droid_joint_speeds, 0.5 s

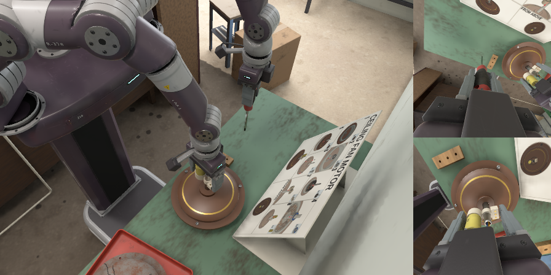R joints -34 43 32 79 0 26 -47, 410 47 126, 0 0 -100, 99 -15 0, 76. L joints 12 13 34 104 0 29 -1, 393 261 250, 0 0 -100, 20 -98 0, 33. Torso joints 851. Base. Camera 679 -282 865, -38 47 -80, 78 63 0

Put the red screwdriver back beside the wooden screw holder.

[0.00, 0.00, 0.00, 0.00, 0.00, 0.00, 0.00, 0.04, 0.00, 0.00, 0.00, 0.00, 0.00, 0.00, 0.00, 0.75, 0.000, 0.000, 0.000, 0.000]
